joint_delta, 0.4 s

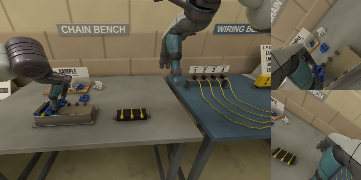R joints 145 49 -75 124 80 -97 72, 639 -124 1113, 0 0 -100, 100 0 0, 119, tips 21 -14 152, 30 130 154, 6 130 155. L joints 139 65 -93 122 59 -88 55, 712 322 949, -1 28 -96, -100 -5 -1, 34, tips 22 -20 153, 22 -93 154, 9 -56 79. Torso joints 274. Base. Camera 270 -2 1249, 87 -2 -49, -3 -100 0

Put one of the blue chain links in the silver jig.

Rt500500500 L491501498506491503507485t501485498i502514498m500500500 B500500500
